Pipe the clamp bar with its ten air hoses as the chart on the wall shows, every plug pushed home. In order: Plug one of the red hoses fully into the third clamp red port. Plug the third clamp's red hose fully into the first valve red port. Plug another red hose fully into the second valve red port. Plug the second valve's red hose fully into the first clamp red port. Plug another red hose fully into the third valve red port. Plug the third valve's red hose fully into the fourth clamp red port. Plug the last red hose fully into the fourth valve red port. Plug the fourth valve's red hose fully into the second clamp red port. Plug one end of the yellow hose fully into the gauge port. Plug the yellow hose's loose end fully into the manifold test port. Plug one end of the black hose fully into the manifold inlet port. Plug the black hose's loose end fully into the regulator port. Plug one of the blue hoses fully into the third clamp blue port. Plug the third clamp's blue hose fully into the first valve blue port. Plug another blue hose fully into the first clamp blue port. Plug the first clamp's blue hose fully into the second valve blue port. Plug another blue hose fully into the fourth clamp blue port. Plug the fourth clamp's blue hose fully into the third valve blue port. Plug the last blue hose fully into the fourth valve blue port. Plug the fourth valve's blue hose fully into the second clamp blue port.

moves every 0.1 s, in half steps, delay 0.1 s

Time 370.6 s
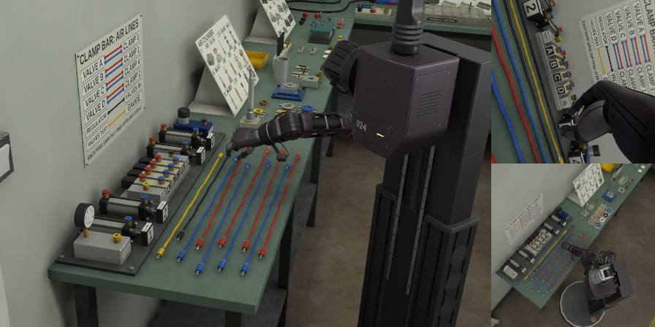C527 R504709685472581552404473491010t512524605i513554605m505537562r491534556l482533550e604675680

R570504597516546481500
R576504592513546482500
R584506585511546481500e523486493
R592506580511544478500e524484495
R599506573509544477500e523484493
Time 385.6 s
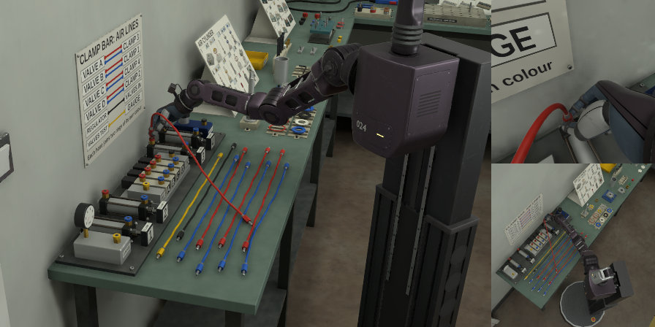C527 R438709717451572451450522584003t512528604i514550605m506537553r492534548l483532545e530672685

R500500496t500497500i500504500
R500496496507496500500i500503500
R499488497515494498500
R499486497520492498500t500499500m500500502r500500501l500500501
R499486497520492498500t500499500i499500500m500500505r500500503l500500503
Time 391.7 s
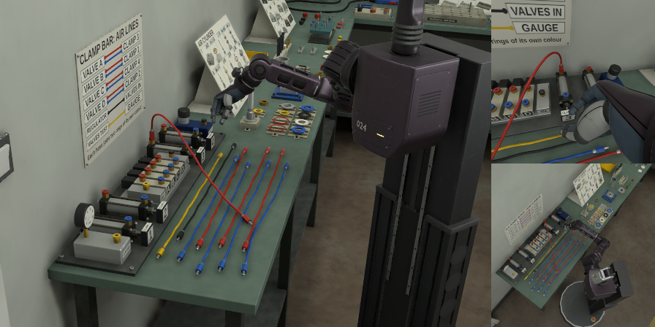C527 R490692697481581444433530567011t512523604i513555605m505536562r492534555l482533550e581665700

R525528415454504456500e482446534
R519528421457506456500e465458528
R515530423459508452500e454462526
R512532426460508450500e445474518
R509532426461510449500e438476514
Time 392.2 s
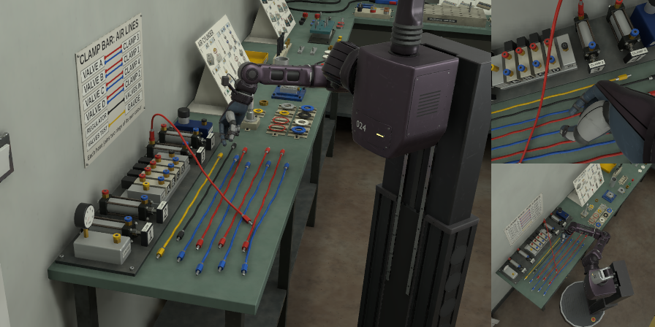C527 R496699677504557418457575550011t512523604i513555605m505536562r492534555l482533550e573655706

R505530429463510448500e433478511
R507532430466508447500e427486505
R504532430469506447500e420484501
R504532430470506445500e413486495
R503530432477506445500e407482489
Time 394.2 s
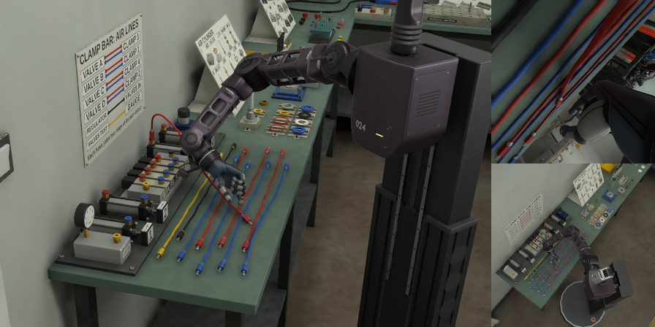C527 R502718630528538412582538542011t512523604i513555605m505536562r492534555l482533550e512647686

R511500486546500481500e462480466
R511500486548500482500e463476464
R512500488547500484500e462478459
R511502493542500488500e467480462
R522514499527500493500e479490473
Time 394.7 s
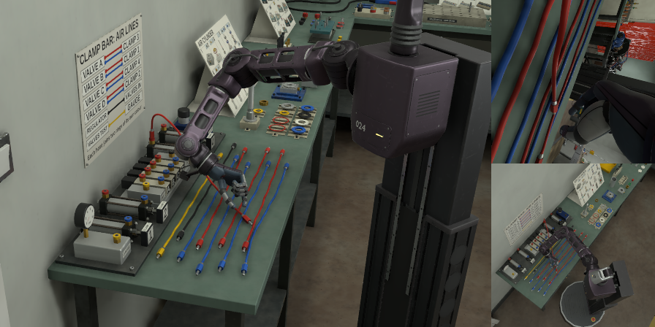C527 R504719628535564432586507551011t512523604i513555605m505536562r492534555l482533550e503642677

R529524506
R522518506
R510506503500500500500
R503500499
hold
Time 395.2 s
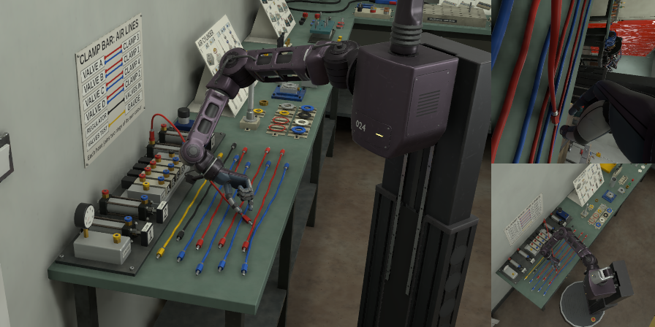C527 R508722629536567435586503551011t512523604i513555605m505536562r492534555l482533550e503642676

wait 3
R503500499
hold
R503500499
hold
hold
R504510500498500503500t501504499i501496499
R505522499497498505500t502517495i503484495m500500498r500500499l500500499
R505528499t501507498i501493498m499500500r500501500l501500500
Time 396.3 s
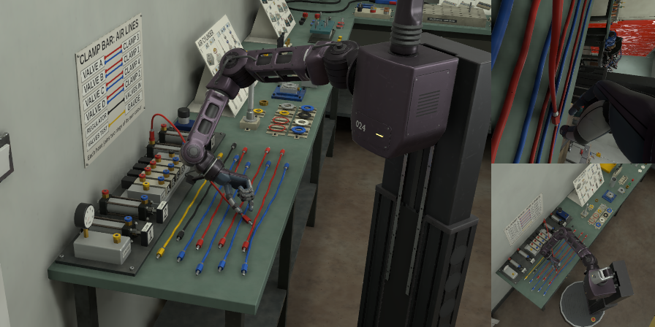C527 R509724629535567434586504551007t513525604i513553605m505536562r492534555l482533550e503643676

R504524498498500503500t501517494i502484494m500500498r500501498l500501498
R503520499t500496502i499504502m500500501r500500501l501500500
R501516498501500503500t502499501i500502501m500500499r500500499l500500499
Ri500502501m500500499r500500499l500500499
Rt506500501i500498500m500500498r500500498
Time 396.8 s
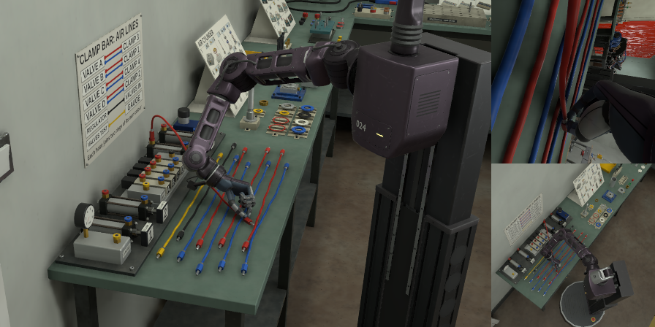C527 R509728629534566434586507551000t507533602i514547603m505537561r492534554l482533549e503645675

Rm500500497r500500498l500500498
Rt508500501r500500498
Rt508499502i500499500m500500497r500500498l501501498
Rt508498502i500501500r500501498
Rt508497502i500502501m500500499r500501499
R501498494t504498501i500501500
R501480494t500500499i500499500m500500501r500499501l500499501
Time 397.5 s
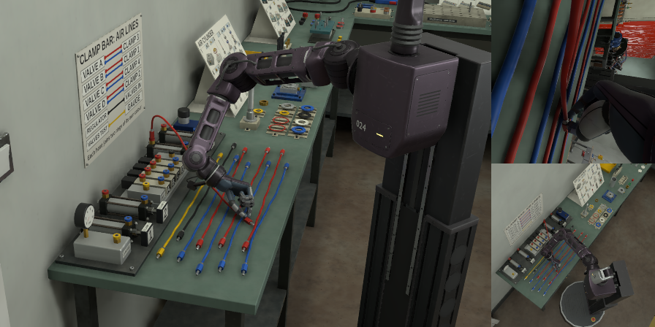C527 R509728629534567434586507551000t507533602i514548604m505537557r492535551l483534546e503644675

R503460495501502498500t500498500i500501500
R502442497502506497500t499497500i500503500
R503434502503510495500t502494502i499506501m500500502r500500502l500500501
R503432502503512495500t503494502i499506501m500499503l500500501
R503446499500510496500t504494502m500499503l500500501
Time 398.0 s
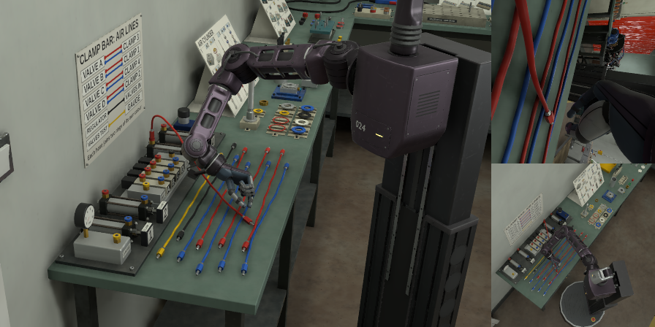C527 R509716629532567433588504547003t508529603i513551605m505537558r492534552l482533547e506637682

R501470498t503496501i499503500m500500502r500500502l500500501
Rm500500502l500500501
R502500497500500500500l500500501
Rm500500501r500500501l500500501
Rl500500501
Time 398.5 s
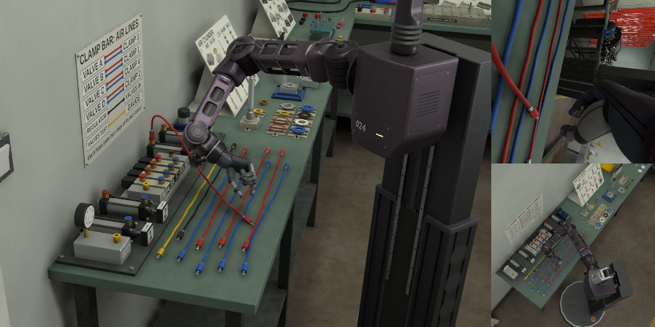C527 R509711629531567432590503544009t512524604i513555605m505536562r492534555l482533548e507636684

R501504498l500500501
R503522495499490502500
R505542491498480503500
R508554491498476503500e474528457
R506554490498478503500e474522454
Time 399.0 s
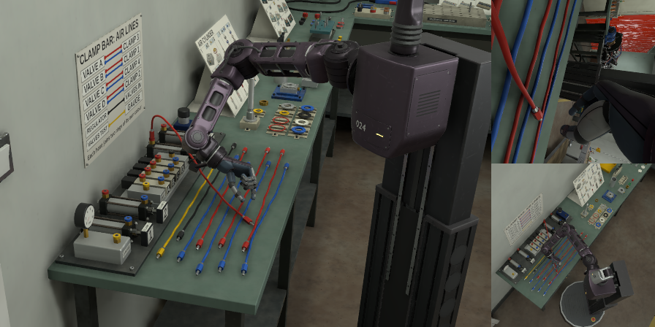C527 R510716628536566435585505552009t512524604i513555605m505536562r492534555l482533550e504640679

R505534491500484504500
hold
R503500499
hold
hold
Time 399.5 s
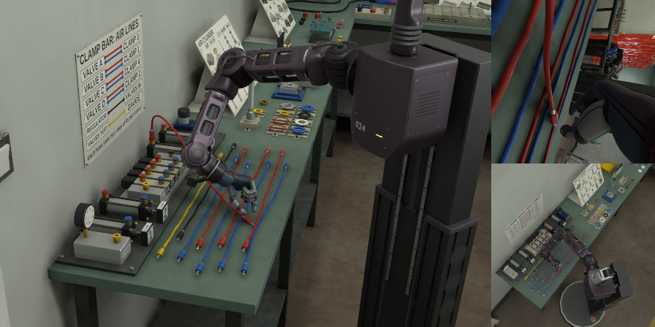C527 R511722627541567438580506559009t512524604i513555605m505536562r492534555l482533550e501641675

R501512498500502500500
R500524496500504500500
R500528496500504500500
R501524498
R501518498
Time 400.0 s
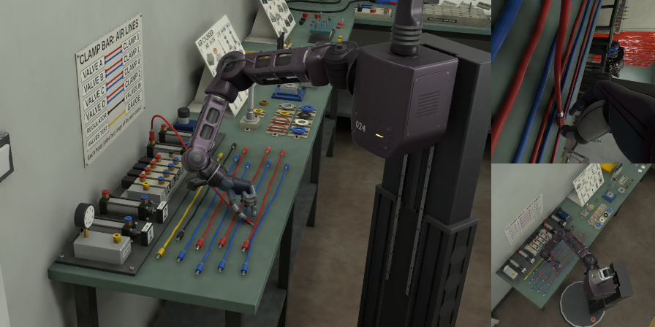C527 R510727627540567437582506558009t512524604i513555605m505536562r492534555l482533550e501644672

R503514499
hold
hold
Ri500501501
hold
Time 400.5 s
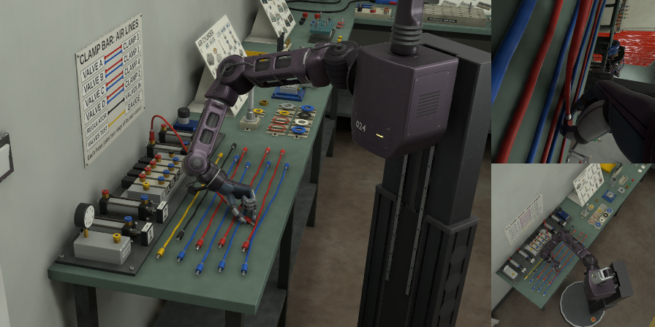C527 R511729627540566437582506557009t512524604i513554605m505536562r492534555l482533550e501645672

hold
R498502499t501505500i501496500
R497500501
Ri501495500
Rt500501500i501494500
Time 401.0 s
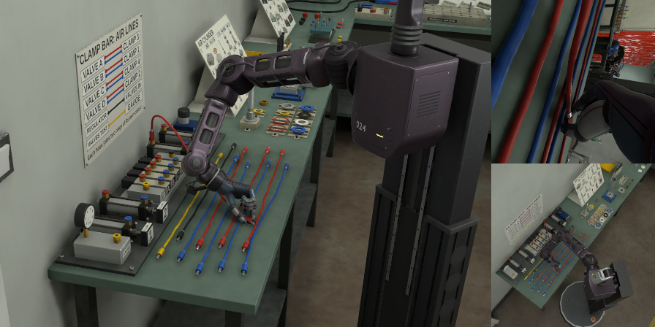C527 R510729627540567437582506557004t513527604i513553606m505536562r492534555l482533550e501645672

R500494500i500497500
R499488497t502515495i503484494m500500499r500500499
R501478498t504530486i506473485m500500497r500500498l501500498
R501472498t503527488i504477488
R503478499t502520492i503485493m500500497r500500497
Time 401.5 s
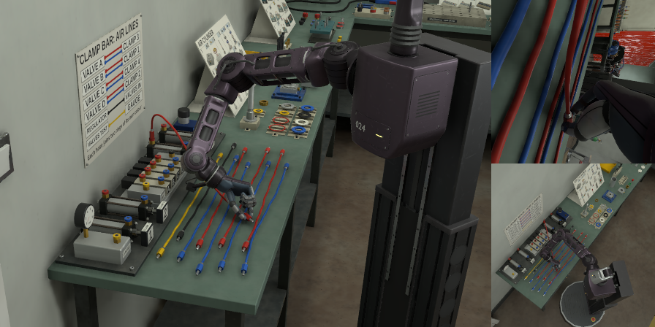C527 R510725627539567437582506557001t513529604i513548605m505536560r492534554l482533548e501643674

Rm500500497l500500498
Rt502518493r500500498
Ri501483492m500500497r500500498l500500498
hold
Rt504518493m500500497r500500498l500501498
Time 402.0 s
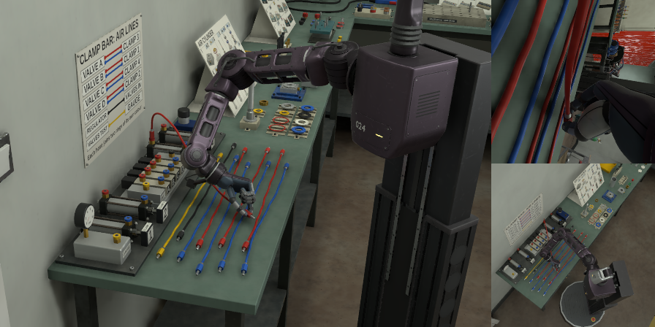C527 R510724627539567437582506557000t510531603i522547605m505536556r492534550l482533546e501642674

Rt506517493i494484492r500500498l501499499
Rt508515494i493485493l501499500
Rt508514495i492486494
Rt508512496
hold
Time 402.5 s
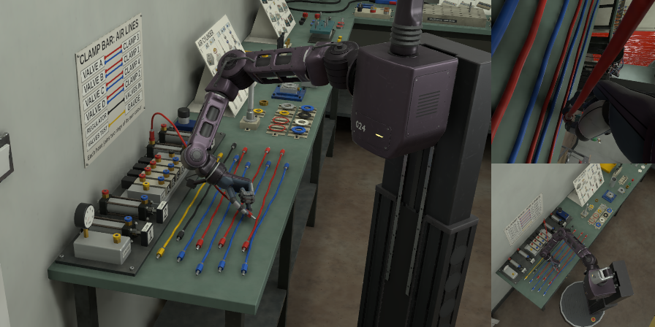C527 R510724627539567437582506557000t510531603i516550605m505536554r492534549l483532545e501642674

Rt508515494i501481491
Rt502517493
hold
hold
hold
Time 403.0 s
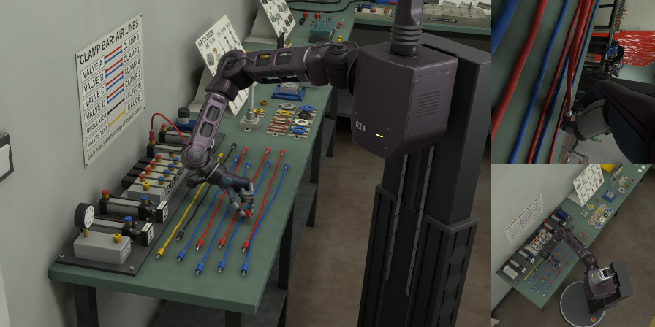C527 R510724627539567437582506557001t515529604i513549605m505536554r492534549l483532545e501642674

hold
R498482496498500503500
R493464491493496508500
R478450482485488517500
R463444476478482529500
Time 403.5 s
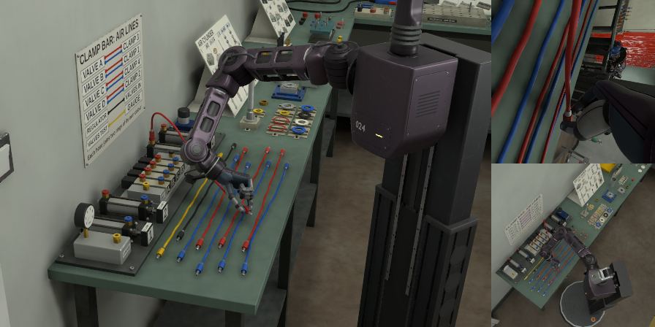C527 R508718625538566435579514560001t515529604i513549605m505536554r492534549l483532545e502639677

R451444478476480540500
R443444487476482544500
R436444502480484549500
R435446519486488550500
R434446537495492551500
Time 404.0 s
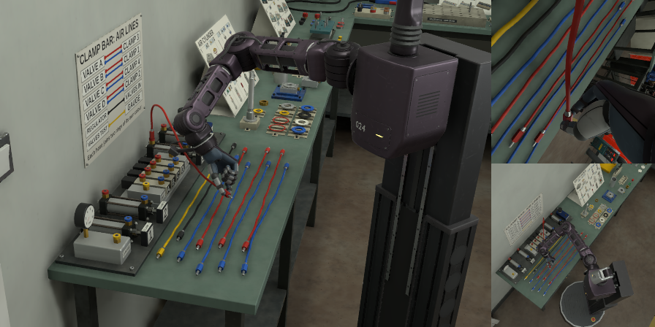C527 R492704624523565428556552565001t515529604i513549605m505536554r492534549l483532545e507631685

R435446554504494551500
R440448566511498548500
R442450575516500547500
R447450578523498544500
R452452576528498540500
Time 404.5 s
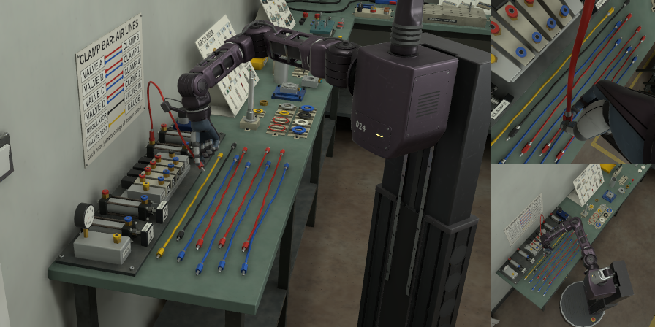C527 R475692641495576435529563572001t515529604i513549605m505536554r492534549l483532545e519626697

R463460562524498533500
R472472544521498524500
R477478531517498519500
R477478526518496517500
R475476527521492519500
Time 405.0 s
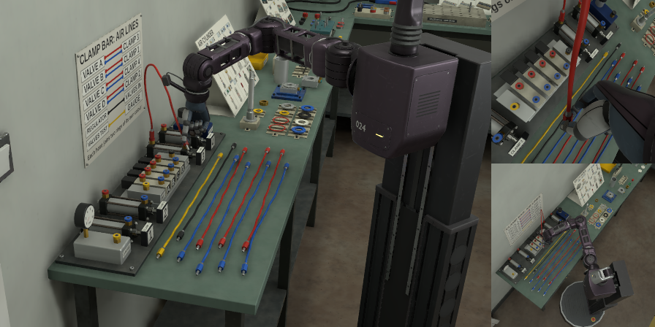C527 R467684654478583449514554583001t515529604i513549605m505536554r492534549l483532545e523624700

R469474528525488524500
R459476518528484531500
R451482508532478533500
R450498491529470533500
R451514478526466531500
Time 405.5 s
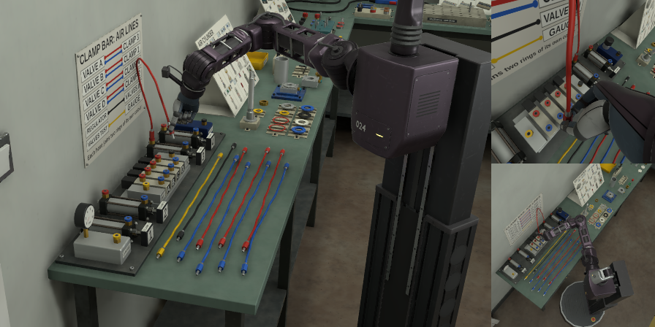C527 R456680659464586464487533593001t515529604i513549605m505536554r492534549l483532545e521623699

R456534469518466532500
R461552472514466531500
R469564486511472532500
R477570507509480531500
R484566528510490527500
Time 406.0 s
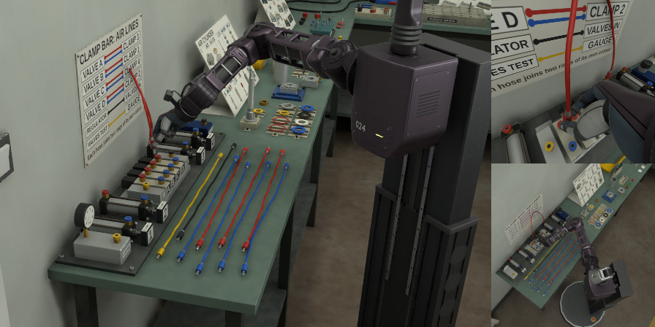C527 R445692655450579465457513590001t515529604i513549605m505536554r492534549l483532545e518629696

R485560537508496521500
R485544526505500512500
R482530510e496530491
R488514500502502501500
R497506501
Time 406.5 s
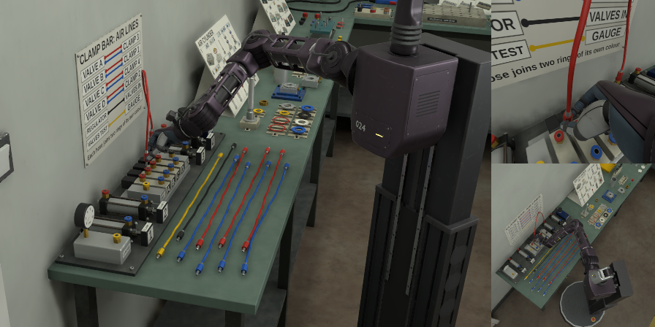C527 R441702660443576467455505589001t515529604i513549605m505536554r492534549l483532545e517635695

hold
hold
hold
hold
hold
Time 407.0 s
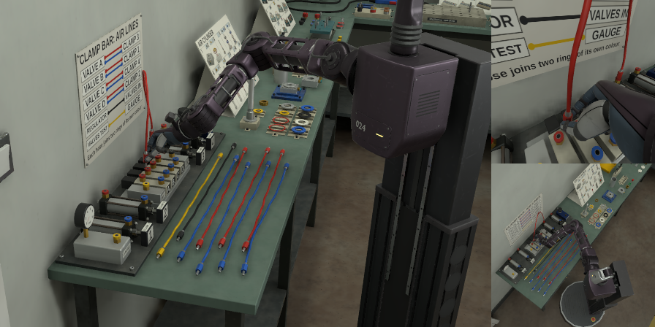C527 R441702660443576468456505589001t515529604i513549605m505536554r492534549l483532545e517635695

hold
hold
R498504492507500500500
R494510483513500498500
R490512478516500496500
R490512478518500497500
